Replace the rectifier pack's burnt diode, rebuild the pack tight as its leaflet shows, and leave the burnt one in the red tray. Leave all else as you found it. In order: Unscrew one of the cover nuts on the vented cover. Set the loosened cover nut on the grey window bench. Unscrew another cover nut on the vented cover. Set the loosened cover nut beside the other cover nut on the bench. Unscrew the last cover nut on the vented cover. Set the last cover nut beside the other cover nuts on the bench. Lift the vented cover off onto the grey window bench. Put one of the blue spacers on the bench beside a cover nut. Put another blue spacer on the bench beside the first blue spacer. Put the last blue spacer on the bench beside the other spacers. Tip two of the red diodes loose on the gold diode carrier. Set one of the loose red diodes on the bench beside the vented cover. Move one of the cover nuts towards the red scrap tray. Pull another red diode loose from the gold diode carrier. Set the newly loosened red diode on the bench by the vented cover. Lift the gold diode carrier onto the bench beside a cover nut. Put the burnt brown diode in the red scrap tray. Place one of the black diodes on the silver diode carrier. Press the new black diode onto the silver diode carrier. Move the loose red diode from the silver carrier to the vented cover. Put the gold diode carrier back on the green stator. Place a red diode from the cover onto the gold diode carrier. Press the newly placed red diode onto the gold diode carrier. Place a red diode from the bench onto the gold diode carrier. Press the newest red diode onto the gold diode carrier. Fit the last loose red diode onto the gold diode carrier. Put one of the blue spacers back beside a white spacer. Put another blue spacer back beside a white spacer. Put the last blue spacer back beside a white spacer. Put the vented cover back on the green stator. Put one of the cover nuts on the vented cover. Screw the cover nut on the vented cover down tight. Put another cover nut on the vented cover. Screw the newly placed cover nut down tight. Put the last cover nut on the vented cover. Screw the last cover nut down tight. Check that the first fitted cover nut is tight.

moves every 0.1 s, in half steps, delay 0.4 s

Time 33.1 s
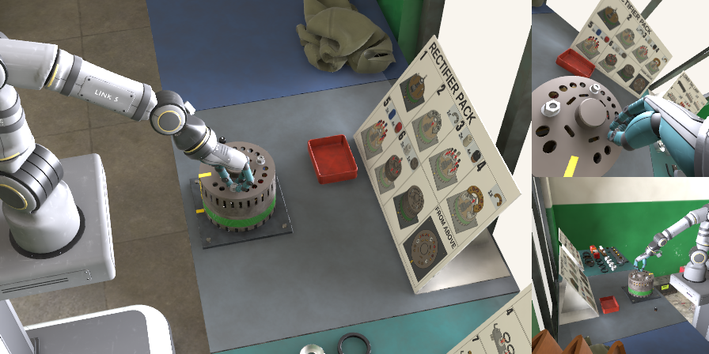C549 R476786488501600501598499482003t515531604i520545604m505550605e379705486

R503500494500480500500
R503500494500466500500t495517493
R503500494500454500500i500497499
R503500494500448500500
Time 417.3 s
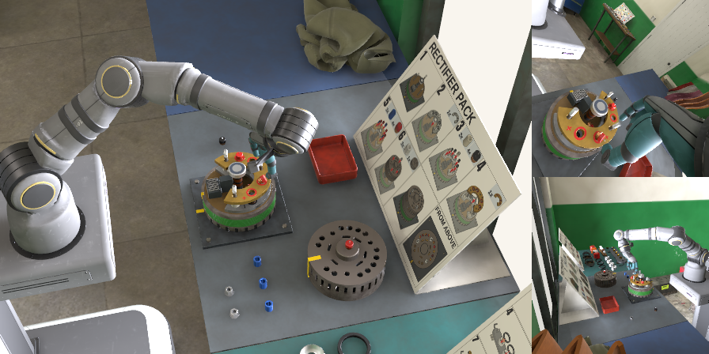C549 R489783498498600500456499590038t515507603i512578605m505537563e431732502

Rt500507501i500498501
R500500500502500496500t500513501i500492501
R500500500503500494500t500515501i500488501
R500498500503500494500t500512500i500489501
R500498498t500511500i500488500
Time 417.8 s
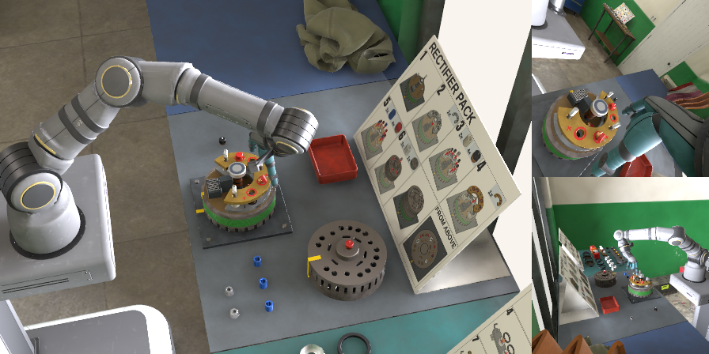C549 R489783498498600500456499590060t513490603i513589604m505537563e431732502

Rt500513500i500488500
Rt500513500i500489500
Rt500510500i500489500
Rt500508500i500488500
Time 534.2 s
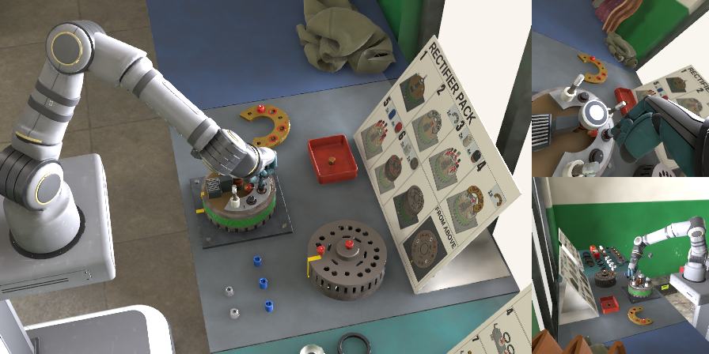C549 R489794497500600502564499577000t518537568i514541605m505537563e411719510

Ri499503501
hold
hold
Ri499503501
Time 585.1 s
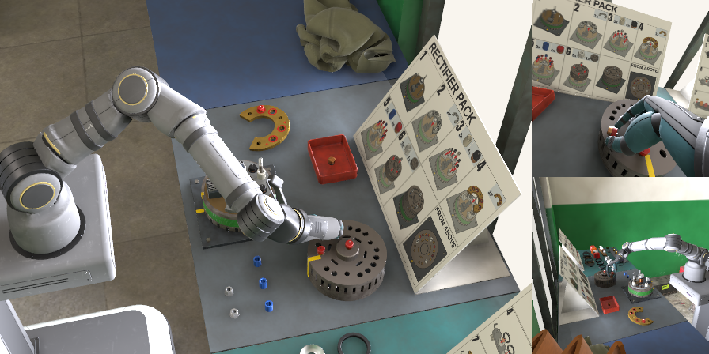C549 R520802471508586550599500484009t513524604i513553605m506538553e436741503

Rt499503499i500498499m500501502
Rt500507498i501493498m500500499
Rt500509497i501492497m500500497
R502502500
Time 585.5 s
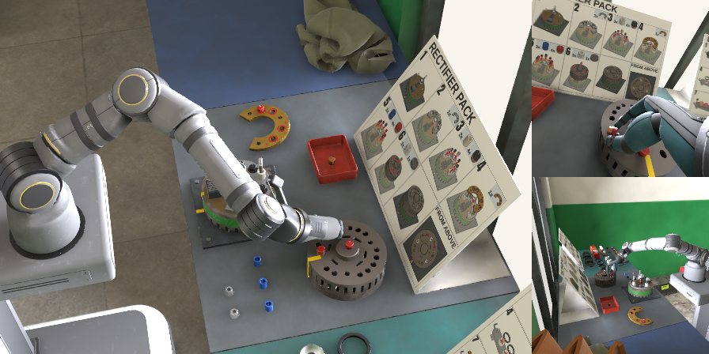C549 R520802471508586550599500484006t514526605i513552606m505536561e436741503

Rm500500497
Rm500500497
R500502500
hold
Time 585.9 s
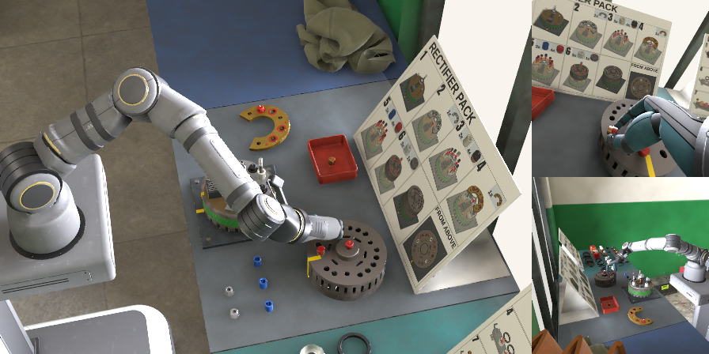C549 R520802471508586550599500484004t514527604i513550605m505537561e436741503

Rm500500497
hold
R502498500498498500500
R502494502496496500500t499507498m500500498
R502490502490494501500t499506499i501494499
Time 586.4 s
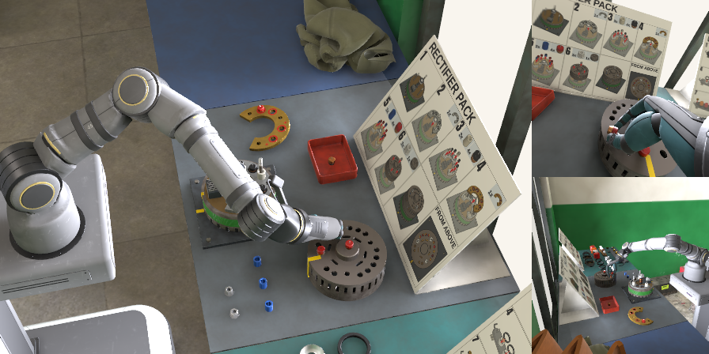C549 R520803471508586550599500484003t514528604i513551605m505537557e436741503

R500484502484490502500t499503499i500497499m500501499
R500484504478484502500m500500501
R501486506472478501500t500503499m500500502
R503490508468474501500m500500503
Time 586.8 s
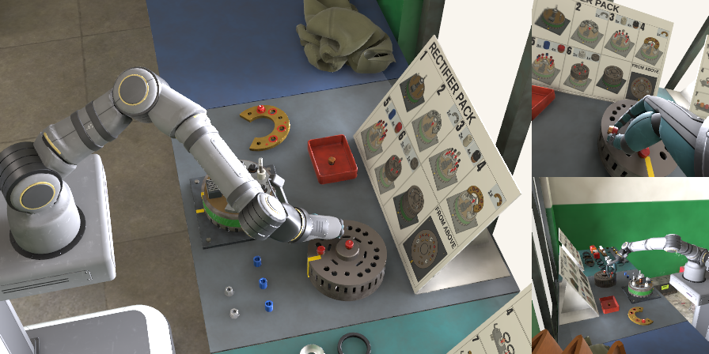C549 R520802471507587549599500486003t513528604i513551605m505537554e436741503

R503490508468474499500
R501492508468474499500
R501494508468472497500
R501496508467472495500
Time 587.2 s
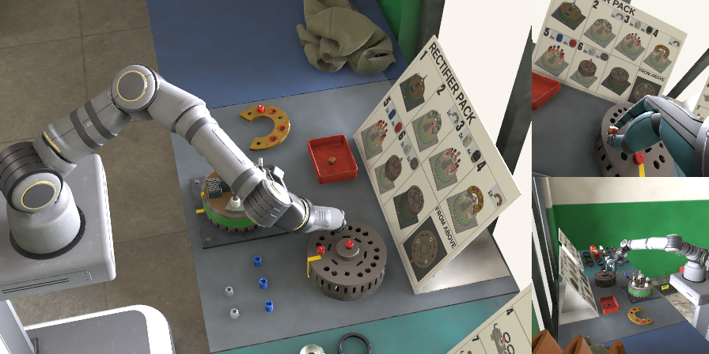C549 R520800472502593536600499497004t513527604i513551605m505537555e436741505

R501496506469472495500
R501496506469474493500
R501496506469474491500
R499498506469472491500
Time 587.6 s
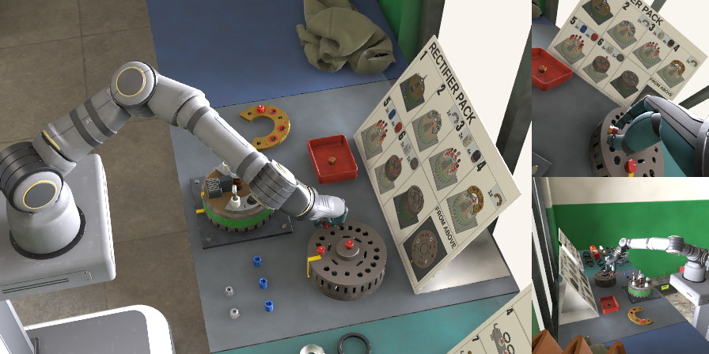C549 R520799473498599515599499514004t513527604i513551605m505537557e435742508

R498498504471472489500
R498500504471472489500
R496500504471474487500
R496502504470474485500
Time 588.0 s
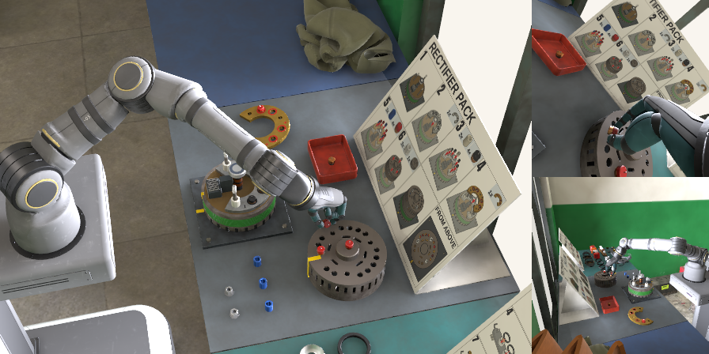C549 R521798474502600495595499531004t513527604i513551605m505537557e433743512

R496502504472474483500t501504499
R496502502472474483500
R496502502474474483500
R496504500474474481500e484508524
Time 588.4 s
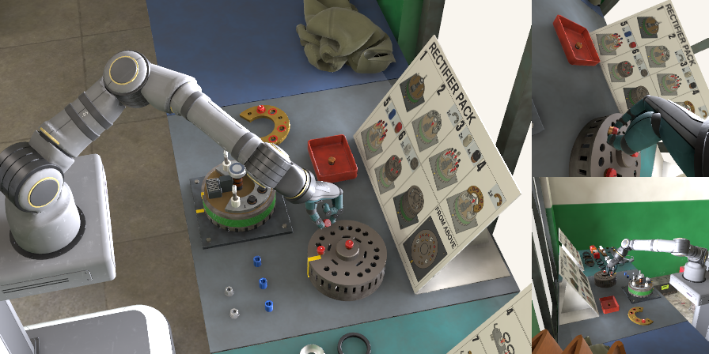C549 R520798474512597478588500548004t513527604i513551605m505537557e430743516

R494506501476474478500
R494506501476472478500
R494506501477472476500
R496508500477472476500
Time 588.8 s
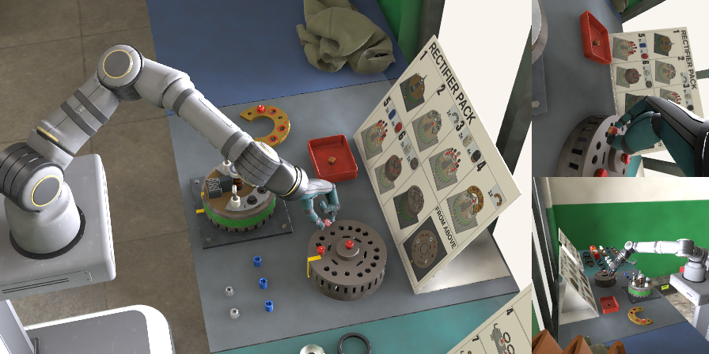C549 R520798475530588464577500564004t513527604i513551605m505537557e426744521

R496508500479474474500
R496508500479474474500
R496508498481476474500
R498508496486478477500
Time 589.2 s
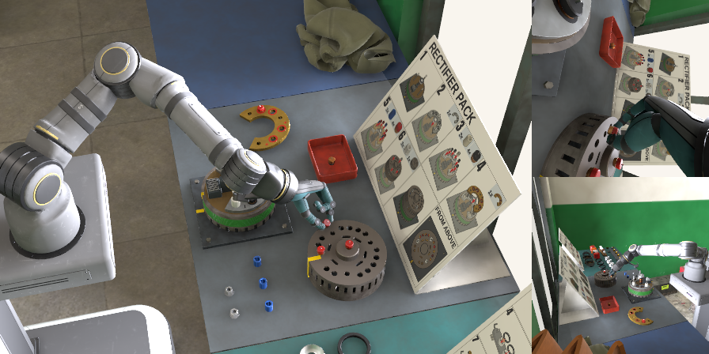C549 R520799475547578459566500575004t513527604i513551605m505537557e424745524

R498506496490484483500
R498504498493490489500
hold
R500500500
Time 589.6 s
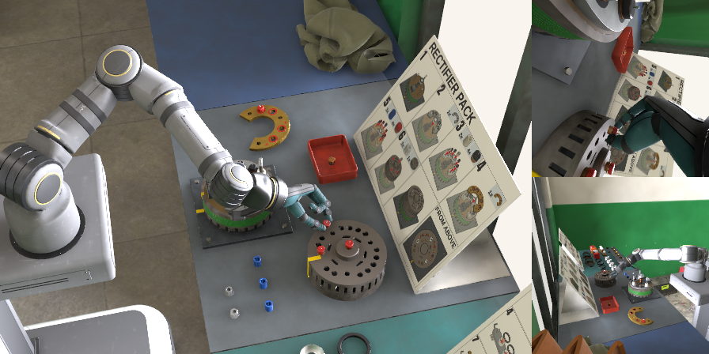C549 R519800475566563459553500585004t513527604i513551605m505537557e424749527

hold
hold
hold
R500502498
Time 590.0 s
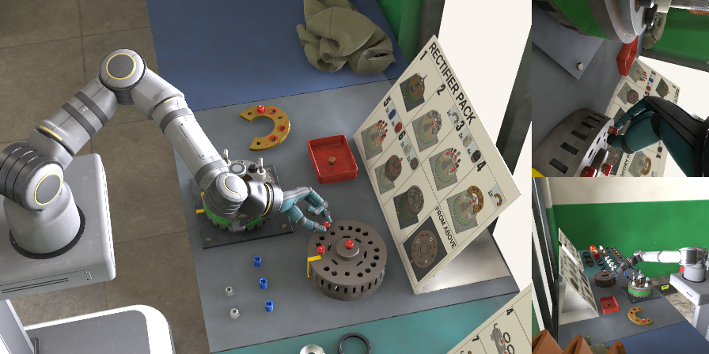C549 R519800475572557460548500588004t513527604i513551605m505537557e424752527

hold
R502504498
R502504500
R502506500
hold
R500504498
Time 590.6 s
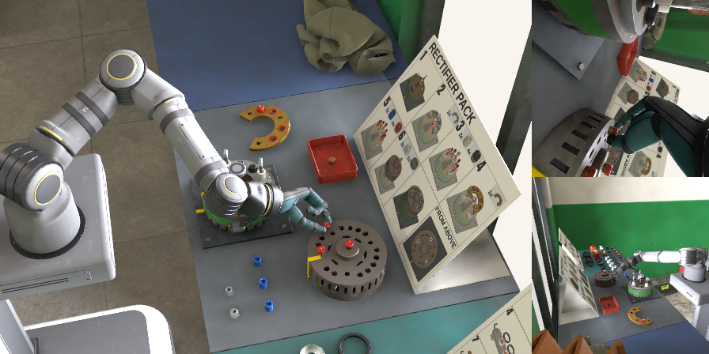C549 R519801475572557460548500588004t513527604i513551605m505537557e425752527

R500504498
hold
hold
hold
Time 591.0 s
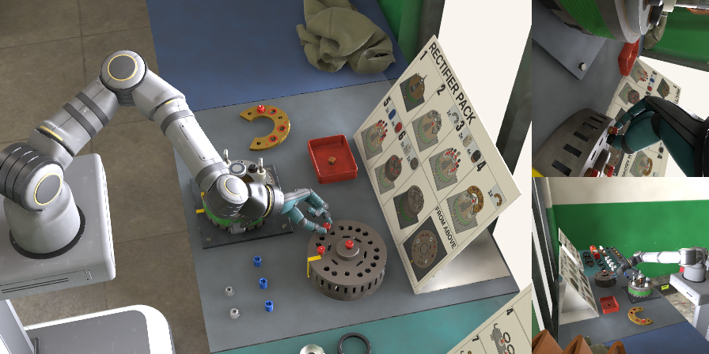C549 R519802475572557460548500588004t513527604i513551605m505537557e425753527

R502502498
hold
hold
Rt501503500i500498500
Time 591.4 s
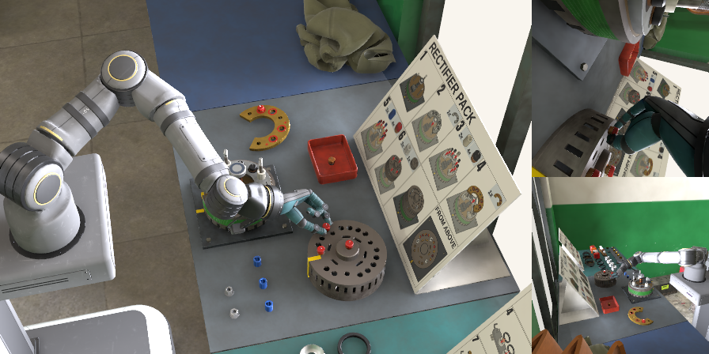C549 R519802475572557460548500588004t513527604i513551605m505537557e425753527

Rt500501500i500499500
Rt500499500i500501500
Rt500498500
Rt500498500i500502500
Rt500497500i500503500
Rt500496500i500504500
Rt500496500i500504500m500499503
Rt500496500i500503500
Rm500500504
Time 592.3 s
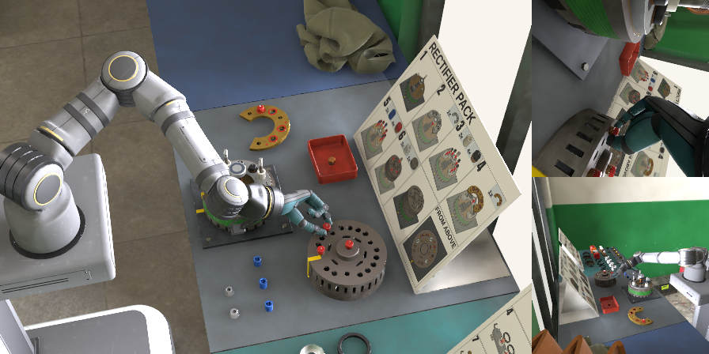C549 R519802475572557460548500588008t513525604i513554605m505537557e425753527

Ri500501500m500500502
Rm500500502
hold
hold
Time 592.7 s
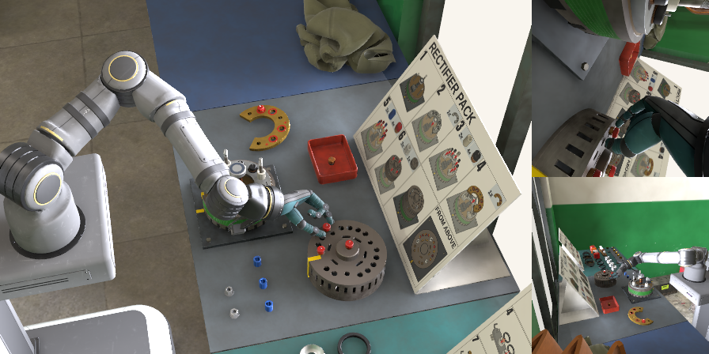C549 R519802475572557460548500588013t513521604i513558605m505536559e425753527

R498496500m500500501
R496492500502500502500t500499500i499501500
R492486501502500504500
R490478503505500506500t500497500i500503500
R491468509507498511500t500498500i500502500
R489458513510498519500t500497500i500503500
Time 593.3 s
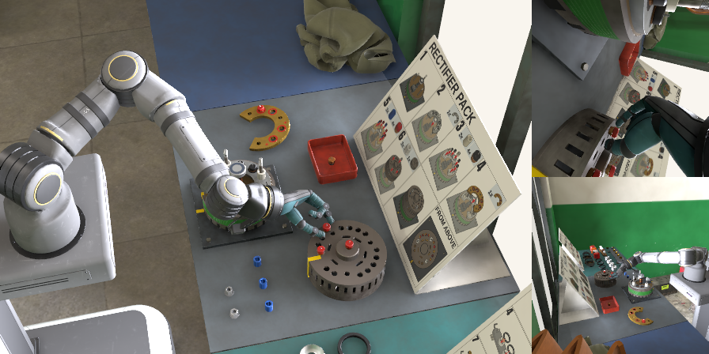C549 R519802475572557460548500588015t513520604i513558605m505536562e425753527

R491452515515494527500t500497500
R492452517517492532500i500503500
R494456517518492536500t500496500i500503500
R492458521518492536500t500497500
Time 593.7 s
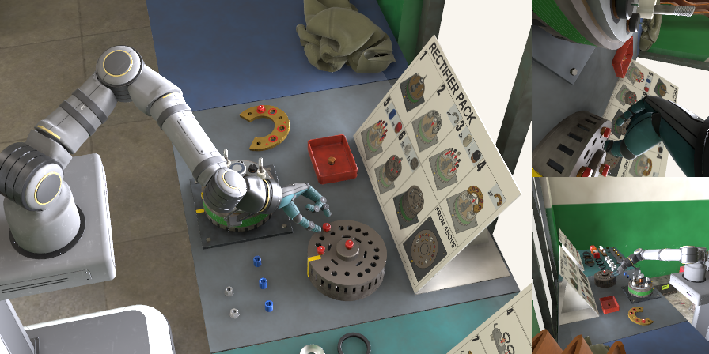C549 R517798476569562463547500588018t512518604i513561605m505536562e424750527

R492466525518490536500t500496500i500504500
R491472529516488537500i500502500
R488482541516486537500t500495500i500505500
R485488554514486535500t500498500i500502500
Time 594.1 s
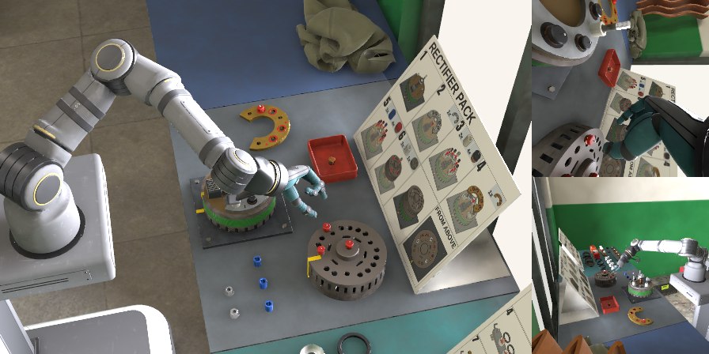C549 R515790480556578473543500590023t512515604i513564605m505536562e424742523

R484492562513486531500t500494500i500506500
R483494568511484529500t500498500i500502500
R481496570509484527500t500494500i500506500
R481496570508486523500t500498500i500502500
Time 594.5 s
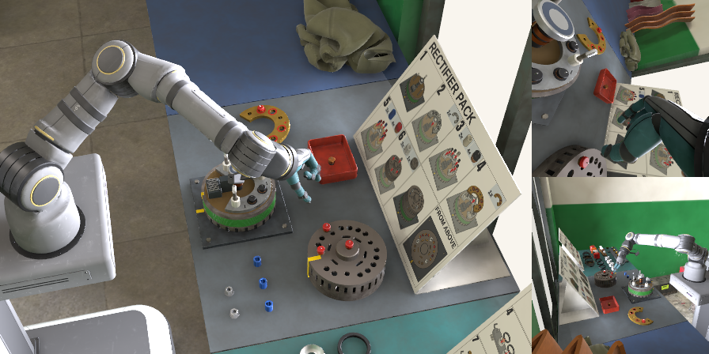C549 R513786487538591485537500593029t512510604i513568605m505536562e426738518

R481496572506486521500t500495500i500505500e497508508
R483498572506488519500t501498500i500502500
R483498572504488518500t501495500i500504500
R483498570504488516500t500497500i500502500
